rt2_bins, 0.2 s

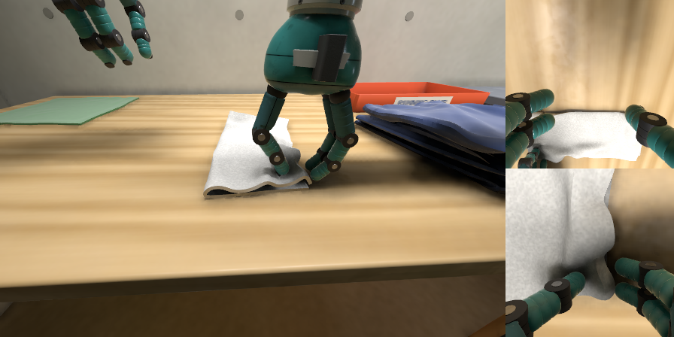R 395 -50 27, -1 6 -100, 5 -100 -6, 25, tips 0 -12 145, 12 29 146, -12 29 146. L 494 168 151, 6 -14 -99, 100 1 6, 60, tips 0 39 146, 12 -38 146, -12 -38 147. Base. Head 0 32. Camera 188 0 150, 85 0 -53, 0 -100 0

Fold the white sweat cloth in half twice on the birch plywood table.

0 129 128 137 127 128 128 205 128 128 128 128 128 128 128 128 128 128 128 128 128 128 128 133 128 128 128 128 128 128 128 128 128 128 128 128 128 128
